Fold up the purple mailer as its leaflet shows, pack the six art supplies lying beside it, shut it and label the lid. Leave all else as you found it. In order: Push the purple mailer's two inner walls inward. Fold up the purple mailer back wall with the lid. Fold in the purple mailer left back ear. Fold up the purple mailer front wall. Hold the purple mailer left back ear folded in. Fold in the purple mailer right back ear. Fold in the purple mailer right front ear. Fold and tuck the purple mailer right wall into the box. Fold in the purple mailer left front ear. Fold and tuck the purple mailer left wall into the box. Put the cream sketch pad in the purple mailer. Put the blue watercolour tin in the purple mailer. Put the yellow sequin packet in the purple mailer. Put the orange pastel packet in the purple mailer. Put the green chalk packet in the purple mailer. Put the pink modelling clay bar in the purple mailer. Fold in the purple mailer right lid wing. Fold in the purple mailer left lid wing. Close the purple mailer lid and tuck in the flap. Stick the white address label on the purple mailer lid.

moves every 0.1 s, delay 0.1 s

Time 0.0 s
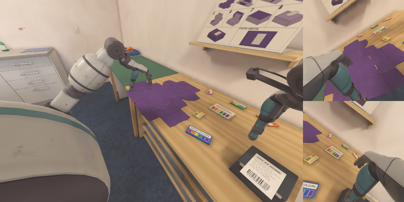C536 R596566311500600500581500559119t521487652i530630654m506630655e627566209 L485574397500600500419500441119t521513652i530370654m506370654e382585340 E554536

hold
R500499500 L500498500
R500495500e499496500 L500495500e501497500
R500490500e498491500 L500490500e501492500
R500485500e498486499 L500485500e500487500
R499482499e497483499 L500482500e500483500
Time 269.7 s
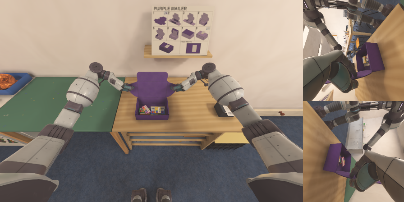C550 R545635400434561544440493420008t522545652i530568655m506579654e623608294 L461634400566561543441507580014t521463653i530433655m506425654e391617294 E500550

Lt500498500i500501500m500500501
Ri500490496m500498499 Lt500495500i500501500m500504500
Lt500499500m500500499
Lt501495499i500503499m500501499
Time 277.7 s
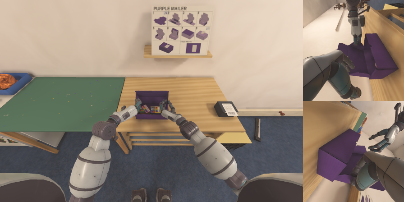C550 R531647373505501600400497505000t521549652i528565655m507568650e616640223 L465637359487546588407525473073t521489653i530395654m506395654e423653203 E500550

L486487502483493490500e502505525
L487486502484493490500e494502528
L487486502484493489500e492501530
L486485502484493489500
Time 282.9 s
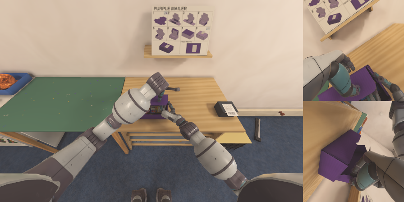C550 R531648373505501600400497505000t523548652i531565655m507568650e617640223 L515631375500600505499505400056t521480653i530405654m506402654e425631296 E500550

L500508501506500500500
hold
L500507502503500500500
Lt501495500
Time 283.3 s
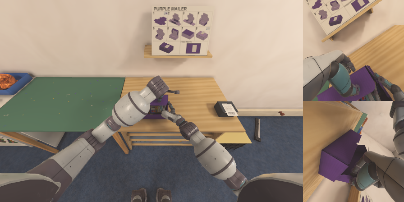C550 R531649373505500600400497505000t523548652i531565655m507568650e616640223 L515632376501599510499510401052t520479653i530409654m506404654e423632294 E500550

hold
Rt503526489m499498499 L499506503
Rt502520493i498482492
Rt501507498i499494498m500499500 L498506500505499501500
Rt500499500i499500500m501500500 L498506497508499501500
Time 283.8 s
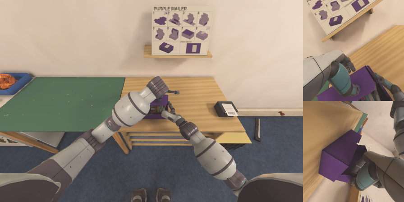C550 R531649373505500600400498505000t523548652i532565655m506568650e616640223 L515632376501599510499510401052t521479653i530409654m506404654e423632294 E500550

Ri499501500m501501500 L498507495510499500500
Rm500502500 L498506495510499500500
Rt500499499i500500499 L499506497
R499499500t500497499i500502499m499504500 L499506500504500500500t500503501i500498500m500503500
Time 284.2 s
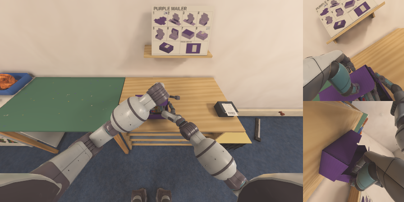C550 R531649373505500600400498505001t523546652i531568655m508569650e616640223 L515632373500598521500521402047t521474652i530409654m506404654e421634290 E500550

R499504493t499492500i500510500m499511502 L499506502t500504501
R499509484t499492501i500514499m498516503 Lt501505501
R499511477i499511499m498518504
R500510475i499504500m498514503
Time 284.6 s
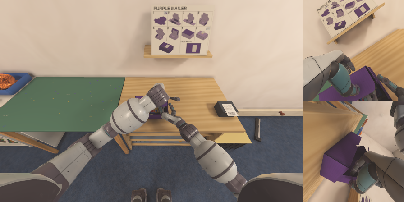C550 R531651369505500600400498505020t522539652i531578654m506581652e616640220 L514633373501597522500522403052t521480653i530407654m506407654e420635289 E500550

R502507475t500498501i499499501m499507502 Lt501499500
R505503475m500497501 L500503502500500501500t501498500
R521495475m501493500 L500507504496500501500
R535487476499500501500m501492500 L501512507492500500500t500497500
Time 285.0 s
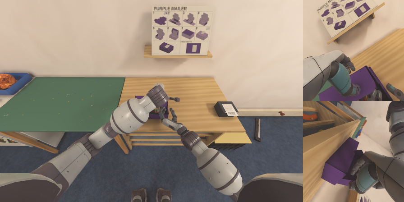C550 R534652357505501600400497505026t522537653i530579655m505587655e619637207 L515634373500598521500521402052t522480653i530407654m506407654e420635289 E500550

R537485484496500504500m500494500 L501515509490500500500
R527488492491500508500m500496500 L501515509490500500500e506496508
R518492499487500511500m500497500 L500510507493500500500t501496500
R513493501486500513500
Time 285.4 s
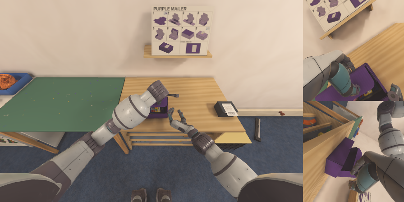C550 R545647353504510599401490505023t522536653i530579655m506581655e629629204 L515638375500600509500509400053t521480654i530407654m506406654e422634291 E500550

R512494502485499513500 L499503501t500494499i500502500
R512494501485499513500 Lt499492499i500503500m500502500
R512493502485499514500
R512494503484500514500
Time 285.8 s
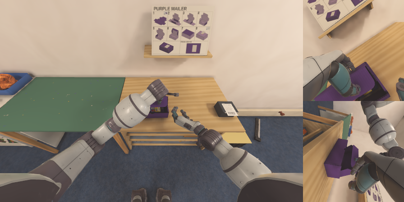C550 R549646353499530595404474508022t522536653i530579655m506579655e638621207 L515638376500600508500508400053t522480653i530407655m506406654e423633292 E500550

R513494504484500513500
R513494503485499513500
R513494503485499514500
R513494504485499514500
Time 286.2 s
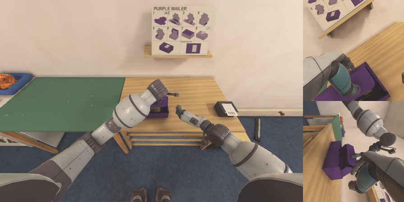C550 R554644353491549587410459514022t522536653i530579655m506579655e648611213 L515638376501600508500508400053t522480653i530407655m506406654e423634292 E500550

R512494504484499513500
R511494504485499513500
R511495504486499512500
R511496504487499511500
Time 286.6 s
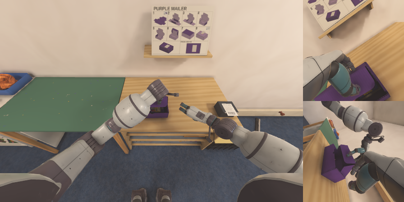C550 R558642354480564574419446524022t522536653i530579655m506579655e660594223 L515638376500600508500508400053t522480653i530407655m506406654e423634292 E500550

R511496504488499510500
R510496504488499510500e513457527
R510497503488499510500
R510497503488499511500 Lt499493499
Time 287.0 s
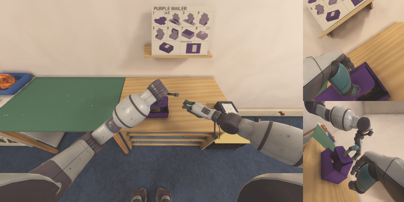C550 R562641355469572562427440533022t522536653i530579655m506579655e668574236 L515638376500600508500508400052t522480653i530407655m506406654e423634292 E500550

R511496504487500512500e504478513
R512496504485499513500e503483509
R512497503484499513500
R510497503487499510500
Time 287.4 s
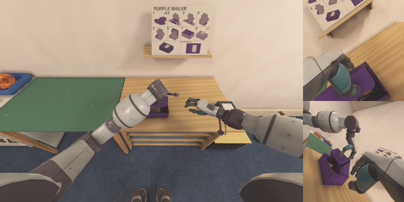C550 R566640356456576548437436544022t522536653i530579655m506579655e670564242 L515638376500600508500508400052t522479653i530407655m506406654e423633292 E500550

R505499502
hold
hold
hold
hold
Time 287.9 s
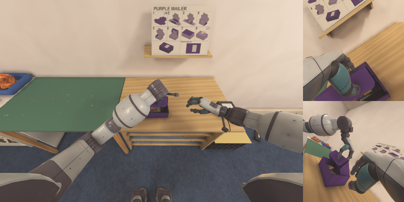C550 R568639356451577541441436549022t522536653i530579655m506579655e671561244 L515638376500600508500508400052t521479653i530407655m506406654e423634292 E500550

hold
R499500501
hold
hold
R500500501
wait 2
L499505498503500500500
